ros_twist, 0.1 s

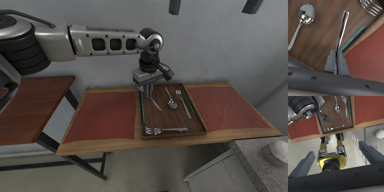R 317 -129 381, 0 0 -100, 0 -100 0, 110. L 452 -54 79, 0 0 -100, -45 90 0, 5. Base. Head -5 45. Camera 121 -7 395, 70 -6 -71, -9 -100 0

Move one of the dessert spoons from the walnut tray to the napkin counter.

right_twist: {linear: {x: 0.000, y: 0.000, z: 0.000}, angular: {x: 0.00, y: 0.00, z: 0.00}}
right_gripper: {position: 0.110}
left_twist: {linear: {x: -0.045, y: 0.107, z: 0.008}, angular: {x: -0.01, y: -0.01, z: 0.58}}
left_gripper: {position: 0.005}
cmd_vel: {linear: {x: 0.000, y: 0.000}, angular: {z: 0.00}}
head: {pan: 0.00, tilt: 0.00}
